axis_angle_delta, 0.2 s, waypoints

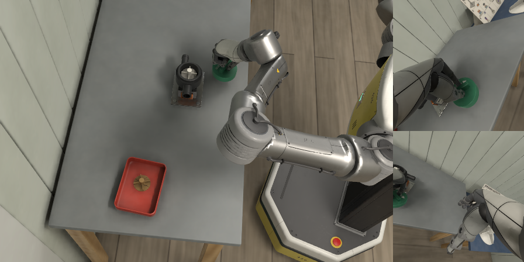R 534 -226 234, 0 0 -100, 100 0 0, 104, tips 9 -10 133, 25 112 135, 7 113 135, -11 113 131. L 570 7 75, 0 0 -100, -98 22 0, 0, tips 17 -40 135, 17 -65 135, 7 -47 80, -11 -43 71. Base. Camera 404 839 1245, 12 -44 -89, -92 -38 6

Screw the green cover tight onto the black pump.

right position: 0.0 0.0 0.0
left position: 0.5 0.5 4.9; rotation: 0.11 0.08 0.99 0.5; gripper: 0.0; thumb: 0.1 -1.1 -0.4; index: 0.2 1.0 -0.4; middle: 0.0 0.0 -0.4; ring: 0.0 0.0 -0.3
base: 0.0 0.0 0.0
